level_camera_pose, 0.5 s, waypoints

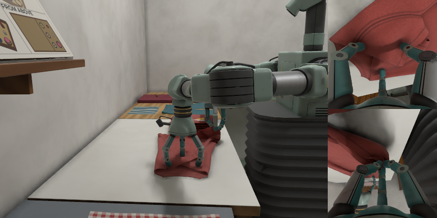R 207 304 1111, -4 88 -47, 78 -27 -57, 0, tips 0 -6 148, 7 5 148, -8 4 148. L 57 348 884, 0 100 0, 3 0 100, 90, tips 0 53 147, 45 -26 147, -46 -27 147. Base. Camera 368, 0 20 98, 100 2 0
R552576528496588453578473443000t500500500i500500500m500500500 L514587471500600500503500600090t500500500i500500500m500500500 B500500500

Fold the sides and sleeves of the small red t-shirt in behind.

R552576527496588453577473443031t500525483i469481474m529483476 L514588467500600500502500600091t500499500
